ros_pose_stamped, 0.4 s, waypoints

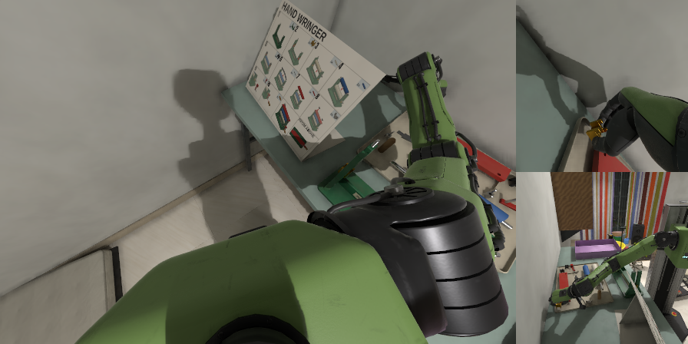R 400 -731 43, -35 -31 -88, 29 -93 21, 22, tips 15 29 124, 21 66 125, 4 66 125, -13 62 121. Base. Camera 109 -19 507, 42 -13 -90, -29 -96 0
pose: {position: {x: 0.3999, y: -0.7309, z: 0.0431}, orientation: {x: 0.962, y: 0.125, z: -0.202, w: 0.134}}
gripper: {position: 0.0224}
thumb: {thumb_x: 0.0152, thumb_y: 0.0289, thumb_z: 0.1237}
index: {index_x: 0.0206, index_y: 0.0664, index_z: 0.1249}
middle: {middle_x: 0.0041, middle_y: 0.0662, middle_z: 0.1250}
ring: {ring_x: -0.0125, ring_y: 0.0617, ring_z: 0.1214}
base: {forward: 0.0000, left: 0.0000, turn_left: 0.000}

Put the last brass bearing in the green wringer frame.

pose: {position: {x: 0.4000, y: -0.7314, z: 0.1407}, orientation: {x: 0.962, y: 0.125, z: -0.202, w: 0.135}}
gripper: {position: 0.0075}
thumb: {thumb_x: 0.0152, thumb_y: 0.0399, thumb_z: 0.1207}
index: {index_x: 0.0203, index_y: 0.0599, index_z: 0.1233}
middle: {middle_x: 0.0043, middle_y: 0.0635, middle_z: 0.1242}
base: {forward: 0.0001, left: 0.0000, turn_left: 0.000}
